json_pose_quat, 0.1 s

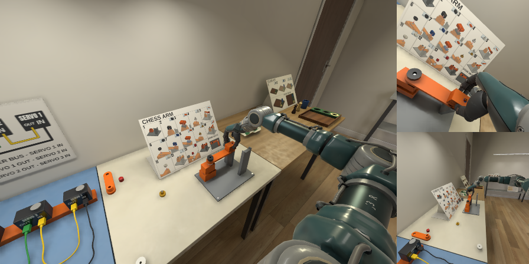R 425 -588 920, 2 0 -100, 99 -17 2, 25, tips 16 25 124, 24 65 125, 6 66 125, -11 43 56, -22 42 51. Base. Head -44 33. Camera 114 -67 1369, 60 -58 -54, -70 -72 0
{"arm": {"position": [0.425, -0.588, 0.920], "rotation": [0.006, 0.765, 0.644, 0.009], "gripper": 0.025, "thumb": [0.016, 0.025, 0.124], "index": [0.024, 0.065, 0.125], "middle": [0.006, 0.066, 0.125], "ring": [-0.011, 0.043, 0.056], "little": [-0.022, 0.042, 0.051]}, "base": [0.000, 0.000, 0.000], "head": [-0.769, 0.570]}

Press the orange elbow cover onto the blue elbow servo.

{"arm": {"position": [0.424, -0.588, 0.919], "rotation": [0.003, 0.765, 0.644, 0.006], "gripper": 0.011, "thumb": [0.018, 0.048, 0.117], "index": [0.022, 0.053, 0.122], "middle": [0.005, 0.055, 0.120]}, "head": [-0.768, 0.570]}
